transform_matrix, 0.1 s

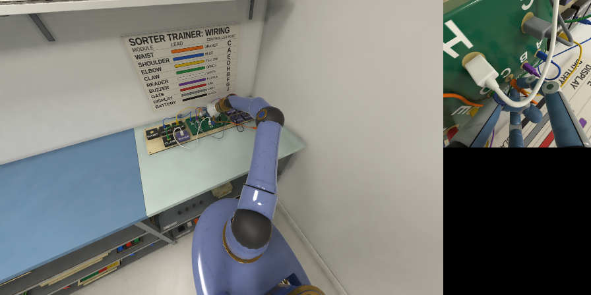R 757 -113 52, 62 47 -63, 50 38 78, 18, tips 0 28 101, 11 1 143, -11 1 143. Base. Camera 9 117 654, 57 -28 -77, -44 -90 0
matrix: -0.605 0.504 0.616 0.757 0.796 0.380 0.471 -0.113 0.003 0.776 -0.631 0.052; gripper: 0.018; thumb: 0.000 0.028 0.101; index: 0.011 0.001 0.143; middle: -0.011 0.001 0.143
base: 0.000 0.000 0.000

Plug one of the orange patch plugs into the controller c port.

matrix: -0.605 0.505 0.616 0.757 0.796 0.379 0.471 -0.114 0.005 0.775 -0.632 0.044; gripper: 0.002; thumb: 0.000 0.028 0.100; index: -0.004 -0.002 0.135; middle: 0.004 -0.001 0.136
